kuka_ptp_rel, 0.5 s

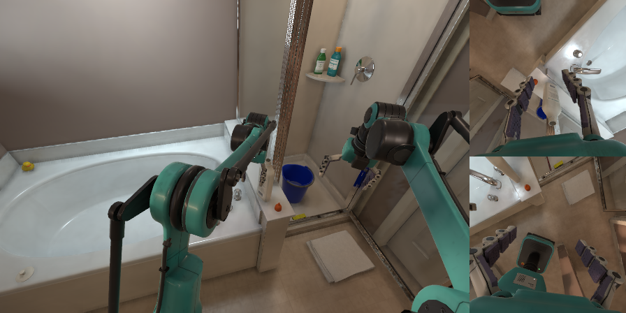R joints -15 27 88 3 81 6, 637 -5 1096, 13 9 -99, 14 -99 -7, 116. L joints 11 28 108 0 90 1, 600 290 981, -1 0 -100, -20 98 0, 61. Torso joints 80. Camera 49 45 1598, 66 39 -64, 51 -86 0

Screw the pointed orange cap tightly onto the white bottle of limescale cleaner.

R: PTP_REL {A1 1.20, A2 -1.22, A3 4.25, A4 2.14, A5 -3.32, A6 -5.21}
L: PTP_REL {A1 -4.10, A2 15.20, A3 3.50, A4 0.01, A5 -0.11, A6 9.59}
